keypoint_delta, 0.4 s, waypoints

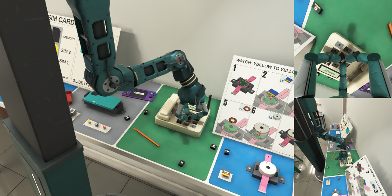R 159 684 770, 0 100 0, -93 0 36, 16, tips 0 -16 136, 14 8 136, -15 9 137. Base. Camera 734, 0 61 79, 100 0 0

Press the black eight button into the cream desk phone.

R499507498488500510516500499t500503499i491497495m510495492 B500500500
